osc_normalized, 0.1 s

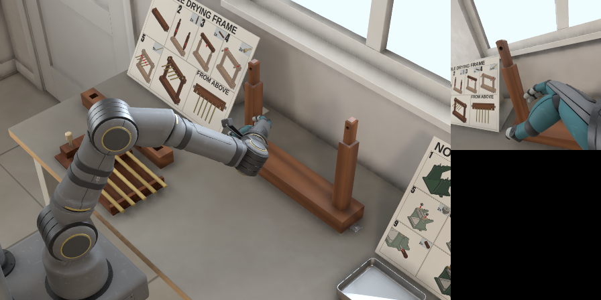R 553 -11 170, 12 84 -52, 99 -11 4, 63, tips 13 1 105, 18 77 105, 4 78 106. Base. Camera -356 -970 1280, 49 56 -67, 74 -67 -2

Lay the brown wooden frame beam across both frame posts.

[-0.068, 0.068, -0.003, -0.071, 0.002, 0.002, -0.57, 0.000, 0.000, 0.000, 0.000, 0.000, 0.000, 0.000, 0.000, 0.000, 0.000, 0.000, 0.000]
